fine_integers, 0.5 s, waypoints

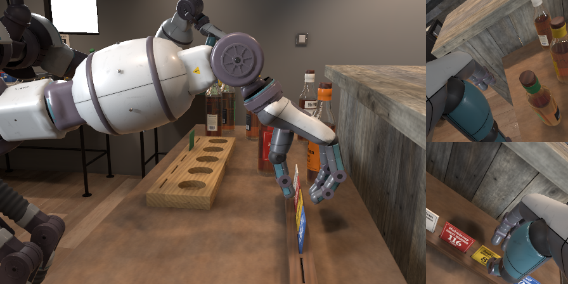R 914 -609 85, 0 1 -100, 100 -8 0, 23, tips 22 38 152, 30 81 154, 6 81 154. L 781 287 238, 0 0 -100, -100 0 0, 119, tips 21 14 152, 30 -130 154, 6 -130 154. Camera 765 -1247 335, -1 97 -25, 100 1 0
91383,-60924,8503,-23024,-21318,-73,2317,2181,3754,15246,3013,8130,15359,603,8091,15399,78080,28701,23767,22220,-22208,-1,11900,2132,1356,15192,2992,-12958,15361,576,-13008,15449

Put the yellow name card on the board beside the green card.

91383,-60909,6793,-23025,-21316,-78,2281,2174,3633,15291,3012,8354,15398,541,8009,15451,78099,28707,23757,22220,-22208,-4,11900,2132,1355,15192,2992,-12958,15361,576,-13008,15449
